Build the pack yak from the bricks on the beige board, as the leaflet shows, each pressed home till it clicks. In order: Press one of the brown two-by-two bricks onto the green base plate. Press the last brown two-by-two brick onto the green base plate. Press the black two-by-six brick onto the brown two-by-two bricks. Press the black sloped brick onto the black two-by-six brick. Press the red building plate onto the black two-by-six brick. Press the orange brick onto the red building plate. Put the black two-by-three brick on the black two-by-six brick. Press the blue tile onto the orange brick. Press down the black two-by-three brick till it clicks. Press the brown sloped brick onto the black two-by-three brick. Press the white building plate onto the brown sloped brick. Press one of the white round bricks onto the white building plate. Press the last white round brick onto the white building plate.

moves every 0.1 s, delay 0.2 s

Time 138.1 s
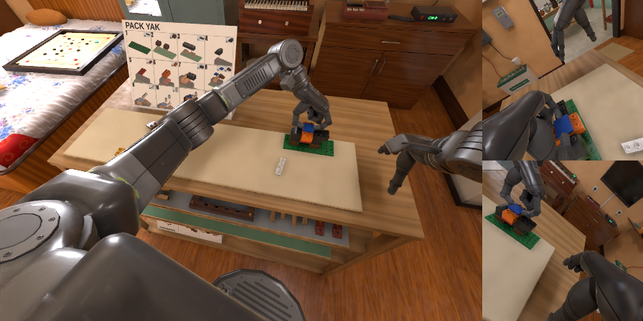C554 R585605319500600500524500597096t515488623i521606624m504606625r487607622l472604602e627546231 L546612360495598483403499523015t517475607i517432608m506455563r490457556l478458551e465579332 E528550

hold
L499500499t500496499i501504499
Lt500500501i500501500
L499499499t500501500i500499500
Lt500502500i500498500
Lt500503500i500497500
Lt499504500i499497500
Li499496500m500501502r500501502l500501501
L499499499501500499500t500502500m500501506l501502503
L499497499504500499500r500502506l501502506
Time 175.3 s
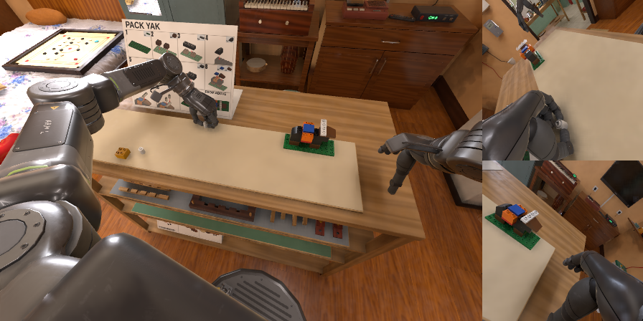C554 R585605319500600500524500597096t515488623i521606624m504606625r487607622l472604602e627546231 L463629384500600500407500536006t518468607i518438608m507457574r490460566l478461559e413562328 E528550

Lt500499498i500502498m500500499r500500499
Lt500495497i501504497m500500497r500500497l501500497
Lt501494497i501506497
Lm500500497r500500497
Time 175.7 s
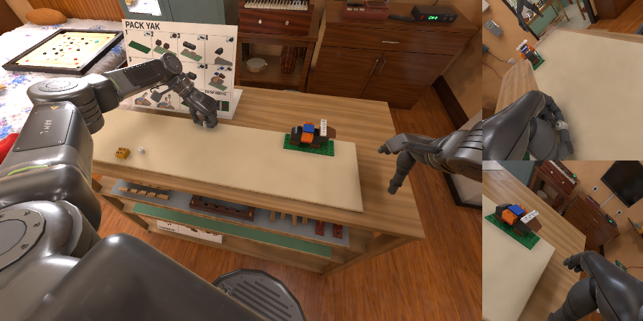C554 R585605319500600500524500597096t515488623i521606624m504606625r487607622l472604602e627546231 L463629384500600500407500536005t518469606i518441608m507457574r490460566l478461559e413562328 E528550

Lt500494498i501507497m500500497r500500497l501499498
Lm500500497l501499498
Lt499495498m500500497r500500497l500500498
L500497499m500500497r500500497l500500498
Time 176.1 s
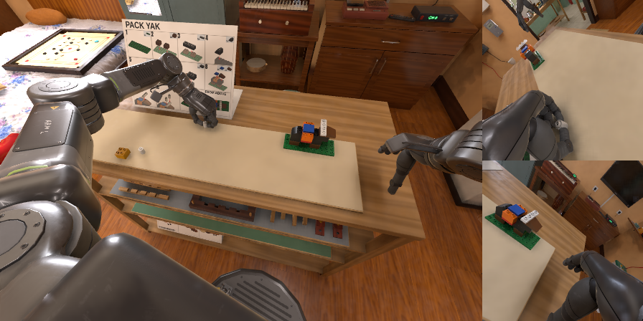C554 R585605319500600500524500597096t515488623i521606624m504606625r487607622l472604602e627546231 L463629384500600500407500536003t518467606i518441607m507456570r490460562l479461556e413562328 E528550

L500493499t500496498m500500497l500500498
L501488499m500500497r500499497l500499498
L501485499
L501481499m500499498l500499499
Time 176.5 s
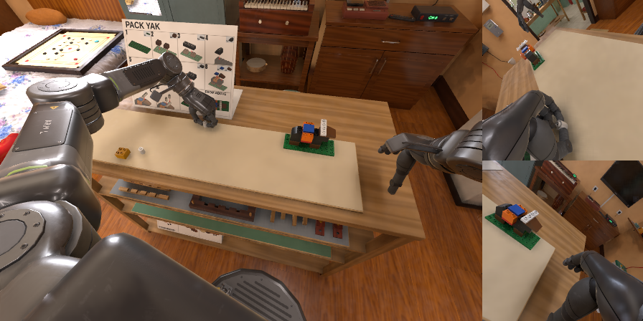C554 R585605319500600500524500597096t515488623i521606624m504606625r487607622l472604602e627546231 L463629384500600500407500536003t517467606i518441608m507456566r490460559l479460553e413561328 E528550

L501477499
L502479499r500499499l500499499e498489500
L501488499
hold
